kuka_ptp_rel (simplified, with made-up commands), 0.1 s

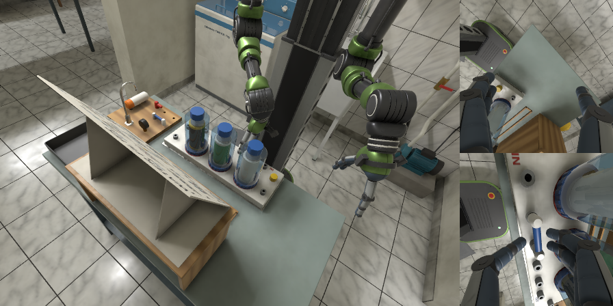R joints -44 -1 85 16 -102 43, 336 32 87, 27 0 -96, 96 4 27, 32, tips 0 -25 145, 12 24 146, -12 24 146. L joints 24 -13 122 -10 -71 -164, 400 383 252, 0 0 -100, 77 64 0, 126, tips 0 75 145, 12 -73 147, -12 -73 147. Torso joints 828. Base. Camera 907 275 750, -57 -32 -76, -60 79 12

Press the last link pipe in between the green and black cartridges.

R: PTP_REL {A1 -0.12, A2 -0.80, A3 1.81, A4 -0.30, A5 -0.71, A6 0.37}
R: GRIP(31.8)
